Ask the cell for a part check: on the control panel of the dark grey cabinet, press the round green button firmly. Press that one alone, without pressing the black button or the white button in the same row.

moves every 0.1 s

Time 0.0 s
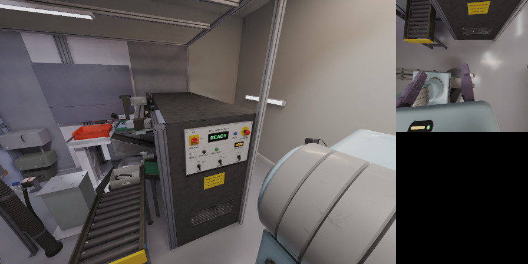C522 R581578337461572557583501555072e530528270

R500500500500500500460
R499502504499500499460
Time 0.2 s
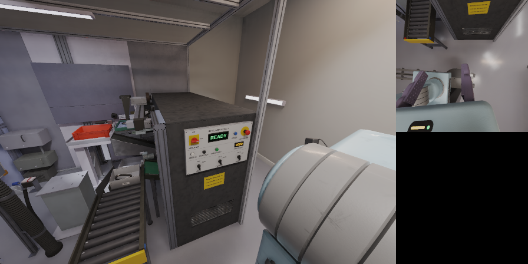C522 R581578337461572557583501555066e530528270

R497505511498500498460
R492510523497501496460
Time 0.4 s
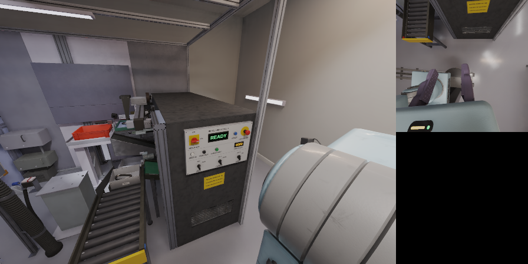C522 R580580340463574556583500555041e530528270

R488515535496501493460
R485518543495501492466
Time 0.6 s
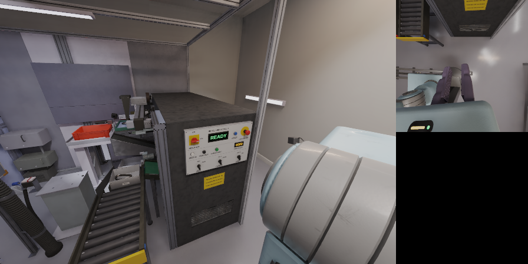C522 R577583349468578554584497555012e530528271

R485520546494502492500
R485521548495502493500
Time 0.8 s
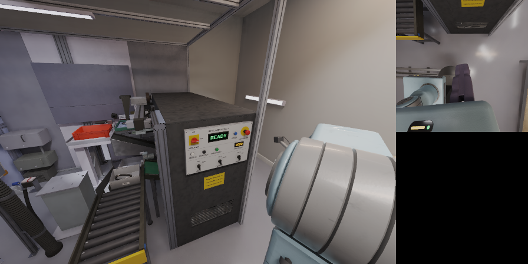C522 R574588359473582550584495554000e533528274

R485521549497501495500
R483521550
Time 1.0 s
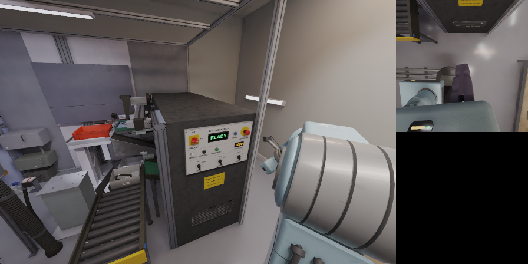C522 R571592369475584549584494554000e537528279

R481521550
R481520550
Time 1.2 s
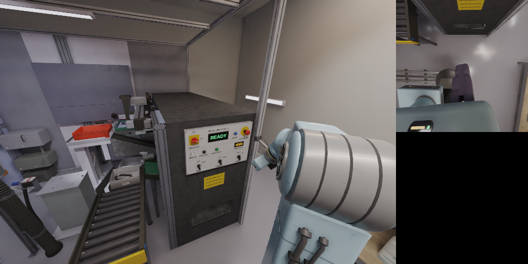C522 R567597380475584549584494554000e541529285

R482519550
R483519548502500500500
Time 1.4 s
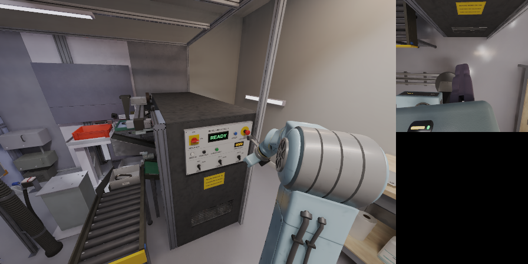C522 R563601391475584549584494553000e546531292

R483519548504500501500e519511534
R483518550507501502500e519513533
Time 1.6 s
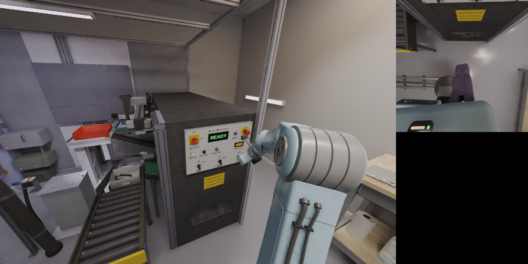C522 R559605401475582552584493553000e550533300

R483517551511501503500
R481517551514501503500
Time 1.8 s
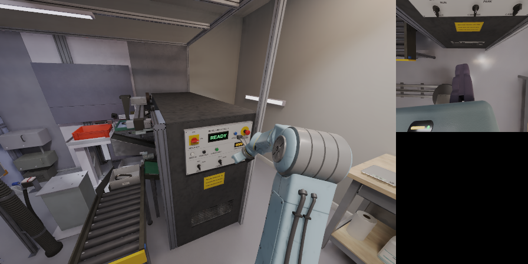C522 R555609412473576559585490552000e554536307

R482519551516501504500
R483519551516501504500
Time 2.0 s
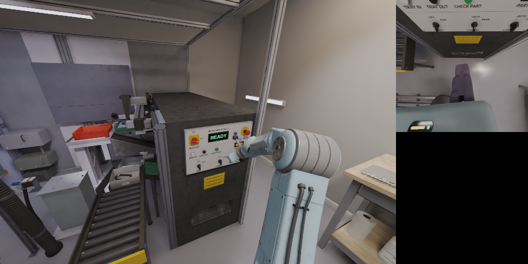C522 R551613423471568567586487550000e558540314

R483518550516501504500
R483516547515501504500
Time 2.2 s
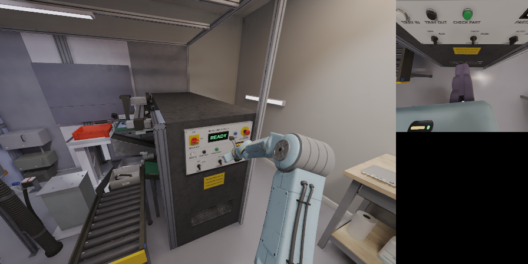C522 R547617434470560574586484548000e565547322

R486515542514501504500
R488513538513501504500
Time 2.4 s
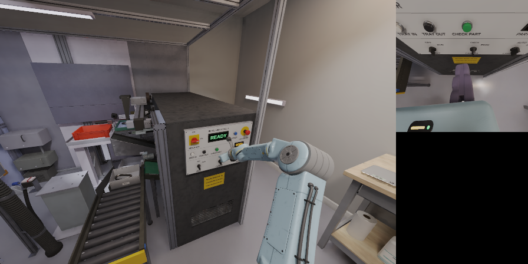C522 R544620442469552580587482546000e574556328

R489511535513501504500
R491509533513500504500e541562526
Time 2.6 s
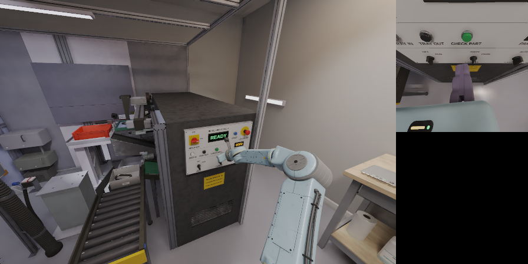C522 R541622450468543584588480543000e584568334

R494506525511500503500e527550520
R495503516508501502500e516535514
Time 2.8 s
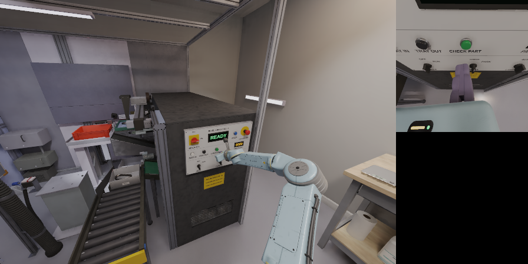C522 R540623454467537587588479542000e590579339

R498501508505501501500e509519507
Re504508502
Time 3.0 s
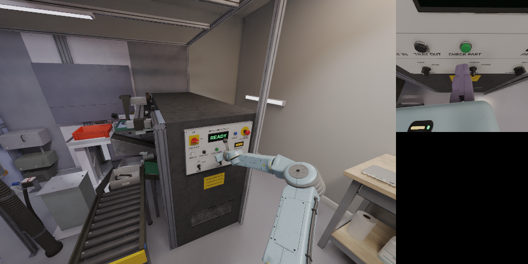C522 R540624456468534588589478541000e592583341

hold
hold
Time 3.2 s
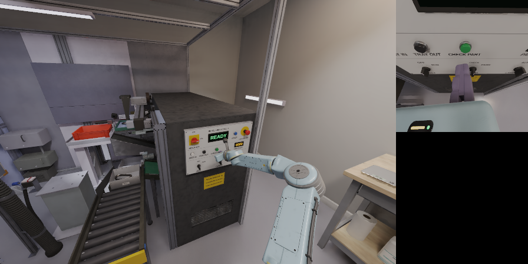C522 R540624456468534588589478541000e592583341

R500502506
R499504512
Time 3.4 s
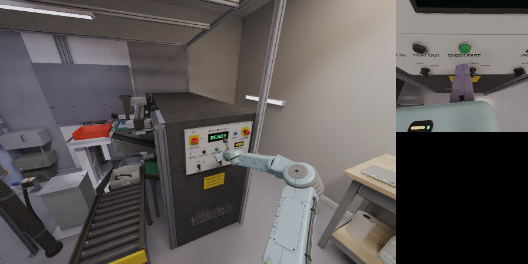C522 R540624458468534588589478541000e591584342

R498506519
R498506522
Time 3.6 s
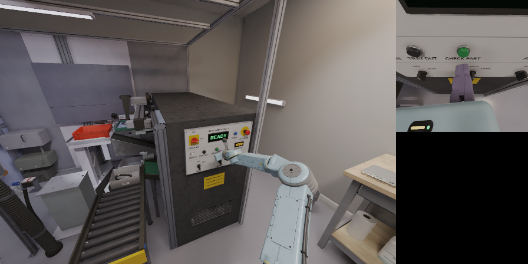C522 R540625462468534588589478541000e589585344

R497505521
R497504517
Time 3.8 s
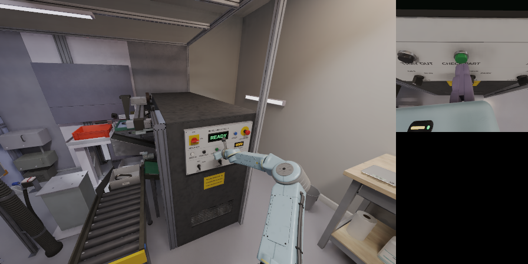C522 R539626466468534588589478541000e586586348

R497502514
R497501511
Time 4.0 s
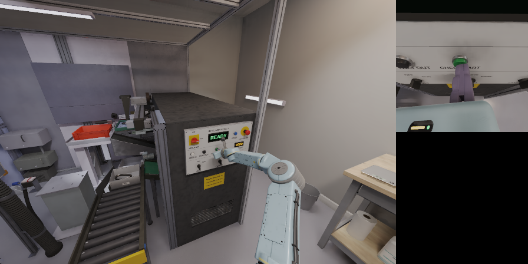C522 R538627469468534588589478541000e583587350

R497500508
R497500507
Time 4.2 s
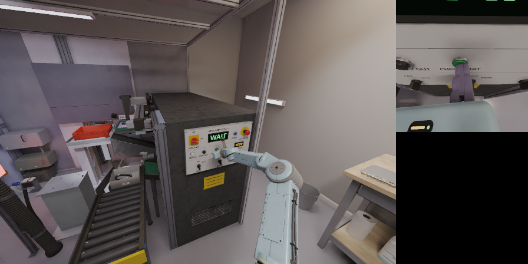C522 R538627470468534588589479541000e581587352

R497501508
hold
hold
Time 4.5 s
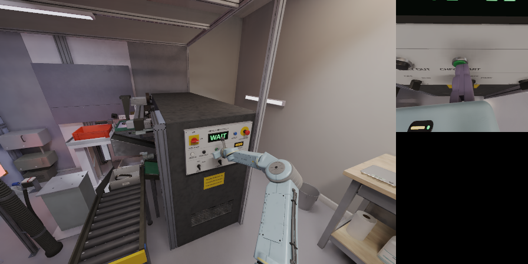C522 R538627470468534588589478541000e581587352

R500500501500500500500
R504500492499500500540
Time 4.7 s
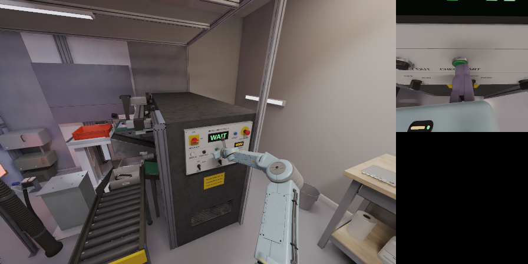C522 R538627469467534588589479541000e582587350

R510499476496500498540
R515498464491500497540
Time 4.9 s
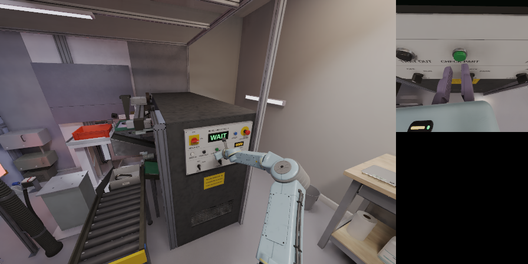C522 R541627463468538587588479542025e583583347

R515497460488500495540
R514496461486500495539
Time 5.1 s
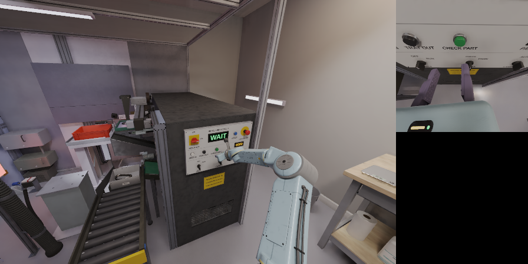C522 R544626454470547583587479544048e581572341

R514494460484500494500e454443474
R516491457482500493500e449448474
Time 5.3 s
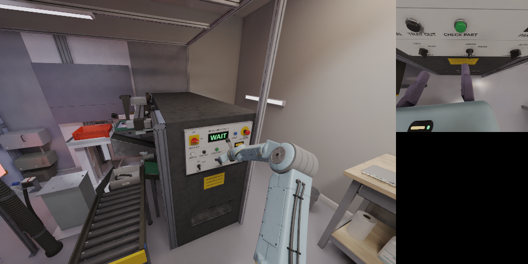C522 R547625446472558576586481547071e572561336

R517488456481500493500
R517487460481501494500
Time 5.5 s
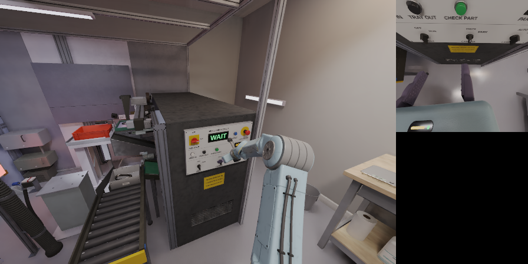C522 R551622437475569568585483549072e562552331

R513489469484501495500
R508493479488501496500
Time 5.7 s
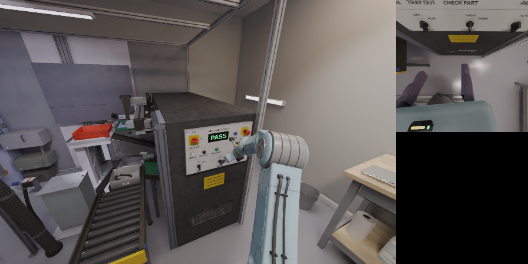C522 R553620430477577560585486550072e555547327

R504496488493500497500
R501499496497500498500
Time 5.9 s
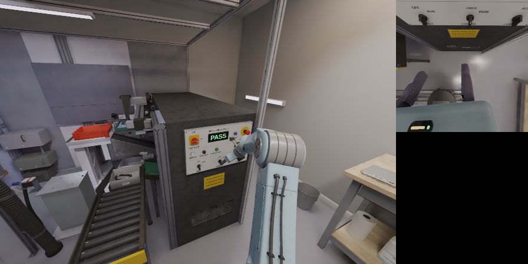C522 R554619429479579557585486551072e552546326

hold
R500500500
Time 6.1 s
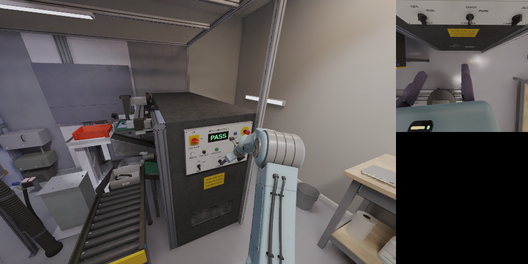C522 R554619429479580557585486551072e552546326

hold
hold
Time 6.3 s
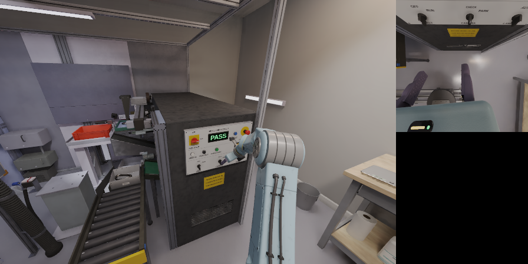C522 R554619429479580557585486551072e552545326

hold
hold
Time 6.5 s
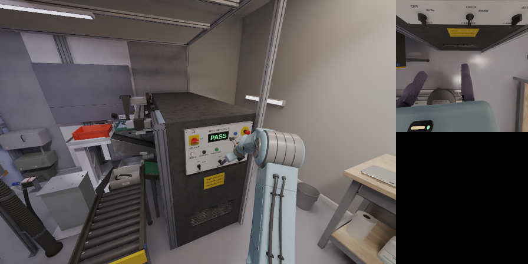C522 R554619429479580557585486551072e552545326

hold
hold
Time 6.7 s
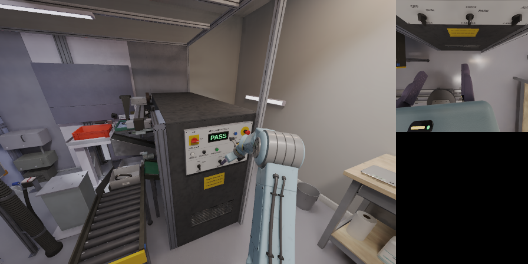C522 R554619429479580557585486551072e552545326

done
